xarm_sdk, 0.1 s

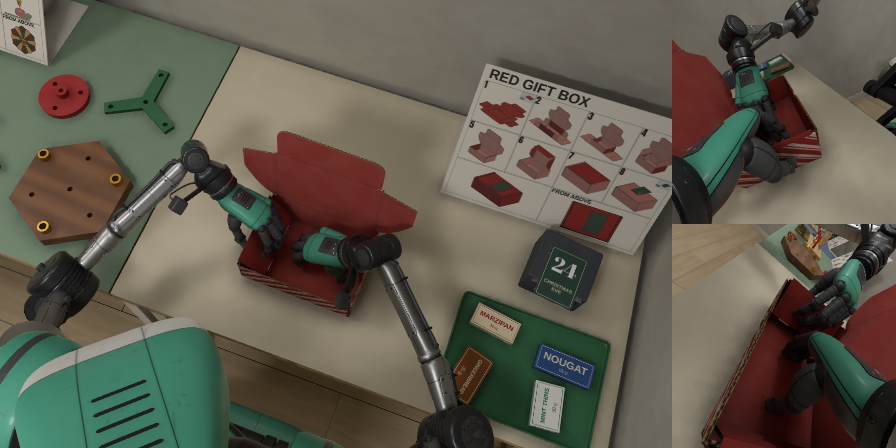R 488 -69 16, 1 1 -100, 11 99 1, 73, tips 15 2 124, 21 90 125, 4 89 125, -12 91 122, -28 91 108. L 475 63 52, -30 -16 -94, 0 99 -17, 32, tips 15 -26 124, 21 -71 125, 4 -76 125, -13 -75 122, -27 -72 109. Base. Camera 91 -219 1226, 38 12 -92, 34 -94 2
right.set_servo_cartesian([487.6, -68.9, 16.5, 179.3, 0.3, 173.9])
right.set_gripper_position(644)
right.move_thumb(15.4, 1.5, 123.8)
right.move_index(20.6, 89.9, 125.3)
right.move_middle(4.0, 88.7, 124.7)
right.move_ring(-12.2, 91.5, 122.0)
right.move_little(-27.6, 91.3, 108.5)
left.set_servo_cartesian([474.8, 63.1, 51.7, -169.8, -17.2, 177.0])
left.set_gripper_position(288)
left.move_thumb(15.5, -26.0, 123.5)
left.move_index(21.2, -71.0, 125.2)
left.move_middle(4.1, -76.0, 124.9)
left.move_ring(-12.6, -75.3, 121.9)
left.move_little(-27.2, -72.2, 108.9)
base.move(0.0, 0.0, 0.0)

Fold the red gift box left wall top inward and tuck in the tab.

right.set_servo_cartesian([486.7, -70.3, 2.2, 178.5, -0.3, 174.0])
right.set_gripper_position(627)
right.move_thumb(15.3, 4.5, 124.4)
right.move_index(20.7, 89.8, 125.4)
right.move_middle(4.0, 89.7, 125.5)
right.move_ring(-12.1, 91.7, 122.0)
right.move_little(-28.2, 92.2, 108.0)
left.set_servo_cartesian([477.3, 61.4, 44.4, -174.5, -19.5, 178.5])
left.set_gripper_position(241)
left.move_thumb(15.4, -29.1, 123.2)
left.move_index(21.2, -68.4, 124.4)
left.move_middle(4.1, -74.3, 124.9)
left.move_ring(-12.6, -73.3, 121.9)
left.move_little(-27.2, -70.6, 108.9)
